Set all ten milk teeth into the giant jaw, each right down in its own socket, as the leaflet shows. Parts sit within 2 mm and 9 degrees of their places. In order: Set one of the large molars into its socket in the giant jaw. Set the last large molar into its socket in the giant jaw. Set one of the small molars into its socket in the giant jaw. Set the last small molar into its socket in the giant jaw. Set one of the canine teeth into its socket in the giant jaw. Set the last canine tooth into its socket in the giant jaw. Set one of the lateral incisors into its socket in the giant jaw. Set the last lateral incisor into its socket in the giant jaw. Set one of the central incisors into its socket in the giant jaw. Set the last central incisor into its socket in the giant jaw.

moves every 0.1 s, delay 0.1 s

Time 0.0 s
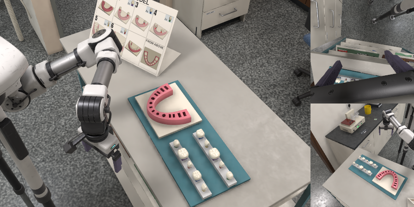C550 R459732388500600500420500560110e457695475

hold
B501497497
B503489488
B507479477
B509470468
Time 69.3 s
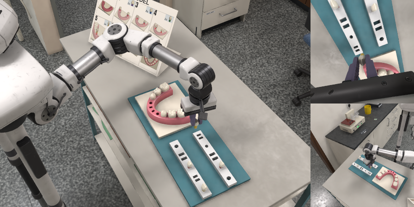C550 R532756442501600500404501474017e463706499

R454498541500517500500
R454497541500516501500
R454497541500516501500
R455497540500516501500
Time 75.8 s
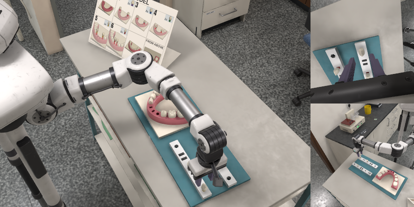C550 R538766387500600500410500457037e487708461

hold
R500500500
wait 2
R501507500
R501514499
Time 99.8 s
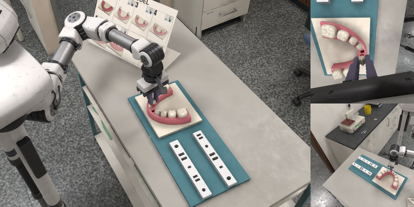C550 R496759466501600501422501438016e426710522

R500509501
R500502501
hold
hold
hold
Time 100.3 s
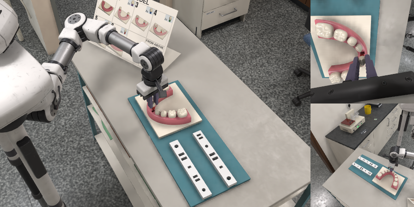C550 R496762467500600501422501438016e425713522

R500501499
R500502499
R500504499
R500506500
R500507500
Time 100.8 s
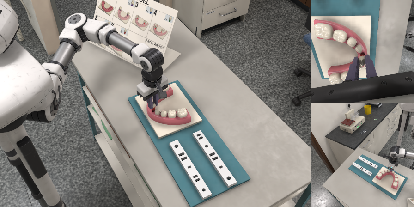C550 R496763467500600501422501438016e425713522

R500506500
R500506500
R500506500
R500506500
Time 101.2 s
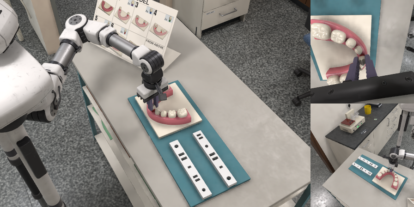C550 R496766467500600501422501438016e425714523

R500506500
R499506500
R500506500
R500506500
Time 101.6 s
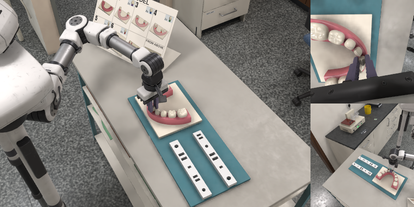C550 R495769467500600501422501438016e425715523

R500506500
R499505500
R500503500
hold
hold
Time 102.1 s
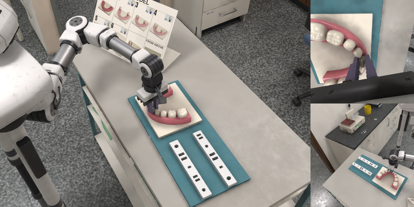C550 R496770467500600501422501438016e425716523

R500500500
hold
hold
hold
R500500500500500500512
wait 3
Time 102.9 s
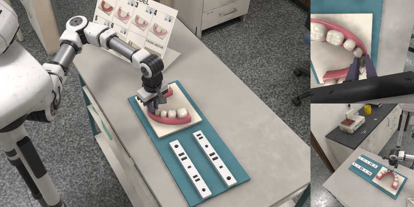C550 R496770467500600501422501438016e425716523

hold
hold
R500497500
R500489500
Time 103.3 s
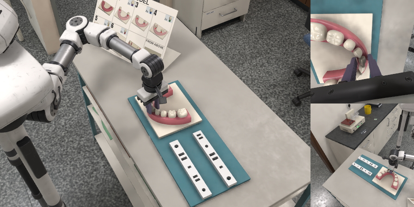C550 R496770467500600501422501438028e425716523

R499477500500500500540
R498462500500500500540
R493453498500500500540
R480453494500500500540
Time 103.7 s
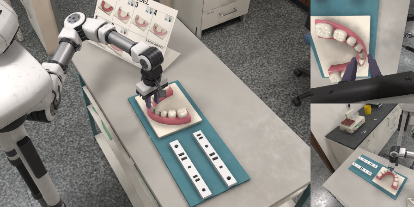C550 R495759467500600501422501438028e425712522

R468460489500500500540
R459469487500500501540
R460477487500500501540
R468485490500500501540
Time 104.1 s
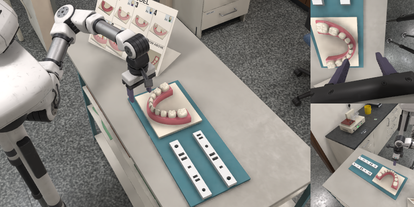C550 R482744462500600501422501438068e418703522

R479491493499500500537
R490497497
R497500499500500501500
hold
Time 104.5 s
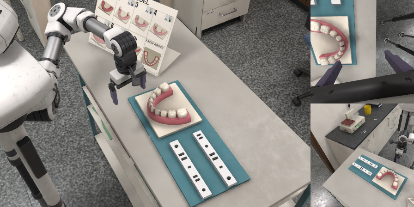C550 R475741460501600500422501438110e412701522

hold
hold
hold
hold
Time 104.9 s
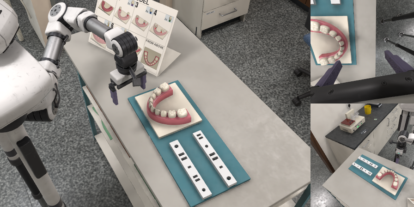C550 R475741460500600501422500438110e413701522

hold
hold
hold
hold
